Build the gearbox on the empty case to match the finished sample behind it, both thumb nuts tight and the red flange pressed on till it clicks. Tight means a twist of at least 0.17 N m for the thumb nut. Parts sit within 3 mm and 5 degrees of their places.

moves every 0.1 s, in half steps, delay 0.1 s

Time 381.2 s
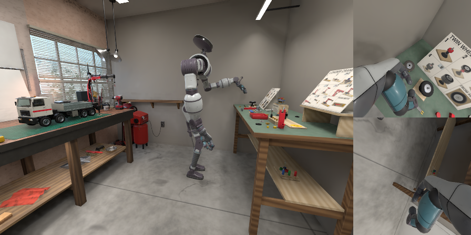C512 R569619524512560421575546546006t524540633i526577635m508554593e527461531 L761517806504563422427448455006t524461633i527423635m509446593e627498847

R453542529512494530500
R447546532515494532500
R445546533515494535500
R445548533517492537500
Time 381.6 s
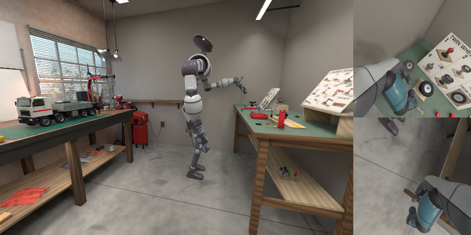C512 R557629531500569427560558555006t524540633i526577635m508554593e528464531 L761517806504563422427448455006t524461633i527423635m509446593e627498847

R447548534517492537500
R447548534517494537500
R446550536516494538500
R446550536516494538500
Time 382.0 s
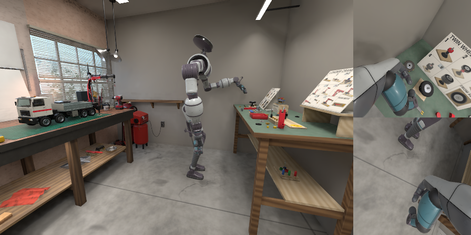C512 R547638538488574434544564563006t524540633i526577635m508554593e529468532 L761517806504563422427448455006t524461633i527423635m509446593e627498847

R446550536517494537500e542548502
R447550534517494537500
R448552533514494537500
R446552536514494537500
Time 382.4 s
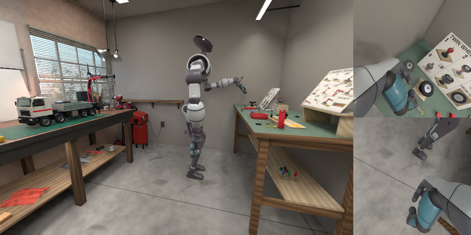C512 R535649545473576441523565573006t524540633i526577635m508554593e536478532 L761517806504563422427448455006t524461633i527423635m509446593e627498847

R446550536516494538500
R448550533516494538500
R449550531514494537500e563578530
R448552533514494537500e540584540
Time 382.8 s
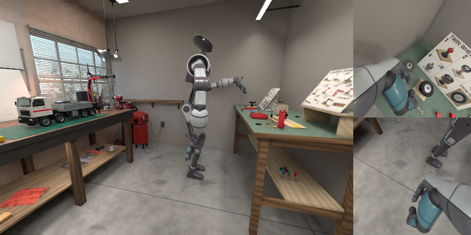C512 R523659552457573446503560580006t524540633i526577635m508554593e550491535 L761517806504563422427448455006t524461633i527423635m509446593e627498847

R444552538516494538500e531588548
R447554537516494538500
R446552536514492537500
R447552534514492537500
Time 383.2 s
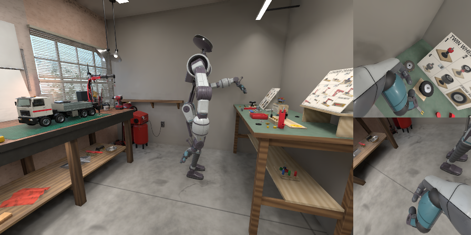C512 R511669560442565451485550585006t524540633i526577635m508554593e557509545 L760517806504563422427448455006t524461633i527423635m509446593e627498847

R448552536514492537500
R451552535514494534500
R458542530510494529500
R467532522508496522500
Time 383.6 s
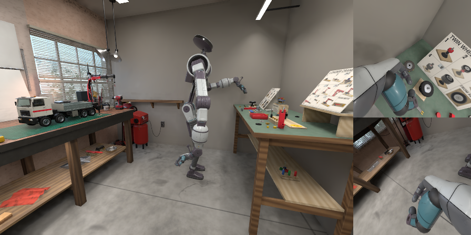C512 R500679567430555454470535589006t524540633i526577635m508554593e559530561 L761517806504563422427448455006t524461633i527423635m509446593e627498847

R483518512
R492506504501498506500
hold
hold
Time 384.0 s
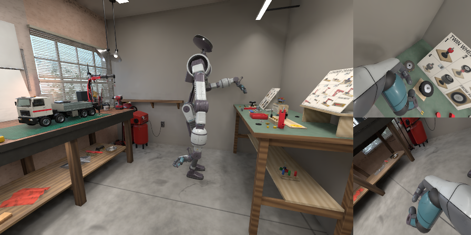C512 R497682569427550455466530589006t524540633i526577635m508554593e557539572 L761517806504563422427448455006t524461633i527423635m509446593e627498847

R495510506486500492500
R491520511472502483500
R489524514465502480500
R490522513463502478500
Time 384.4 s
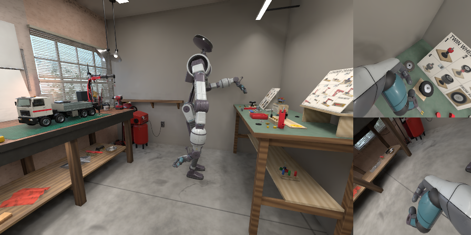C512 R496685570429549449469543585006t524540633i526577635m508554593e557539572 L761517806504563422427448455006t524461633i527423635m509446593e627498847

R492524514465502480500e497500500
R490524513465502480500e484506508
R489524514465502480500e483510515 L500500500
R492524514465500477500e481512521
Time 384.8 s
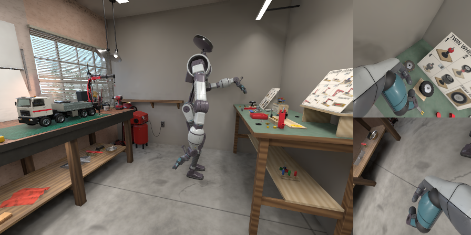C512 R494689572435543438478567571006t524540633i526577635m508554593e557539572 L761517805504563422427448455006t524461633i527423635m509446593e627498847

R492526514466500478500e472516526
R488526511466500478500
R488526511463500478500
R491526511463500478500
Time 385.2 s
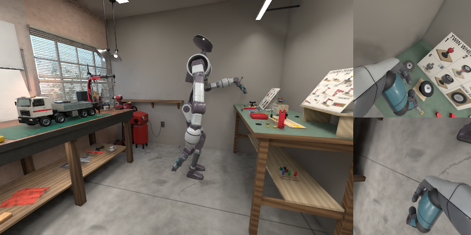C512 R492694574439536429490585552006t524540633i526577635m508554593e552543578 L761517806504563422427448455006t524461633i527423635m509446593e627498847

R491526511463500478500
R491524511465500480500
R491526511465500480500
R493526509465498480500
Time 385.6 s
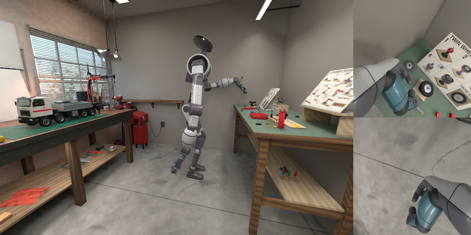C512 R490699577442525422503596529006t524540633i526577635m508554593e547549590 L761517806504563422427448455006t524461633i527423635m509446593e627498847

R491524511465498480500
R493522509467500481500
R495514506477500487500
R496506505489498494500
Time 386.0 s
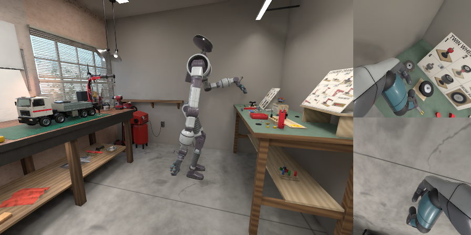C512 R488704578444514419516599506006t524540633i526577635m508554593e542557611 L761517806504563422427448455006t524461633i527423635m509446593e627498847

hold
hold
hold
hold
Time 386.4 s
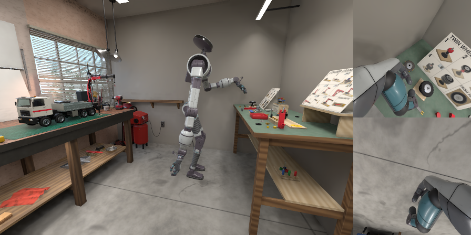C512 R488704579445513418517598504006t524540633i526577635m508554593e540559618 L761517805504563422427448455006t524461633i527423635m509446593e627498847

L473506502510510497500
L445512502519520495500
L423516500525526494500
L416516499528526494500
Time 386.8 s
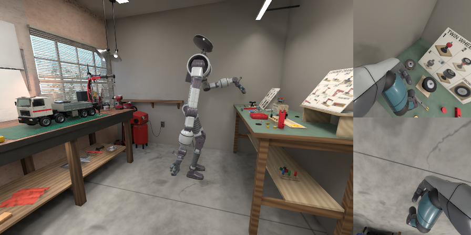C512 R488704578445513418517598504006t524540633i526577635m508554593e540559618 L754519806499569428422454457006t524461633i527423635m509446593e623497848

L414516498528528494500
L416518499528530494500
L417520498527530496500
L414520498527528496500
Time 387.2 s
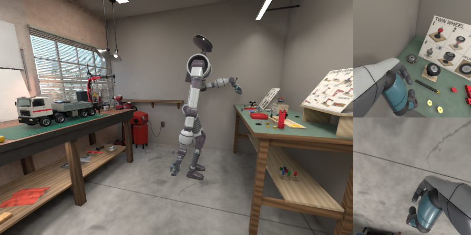C512 R488704578445513418517598504006t524540633i526577635m508554593e540559618 L736523806490583445413466465006t524461633i527423635m509446593e609498851

L414518498528530494500
L413518497529530495500
L417520495529530495500
L420524495528528494500
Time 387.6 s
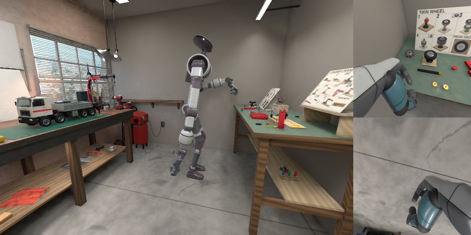C512 R488704578445513418517598504006t524540633i526577635m508554593e540559618 L716528807485594468405478479006t524461633i527423635m509446593e592501852

L424530493527528496500
L428534488527528496500
L433538485529530495500
L435546482527528496500
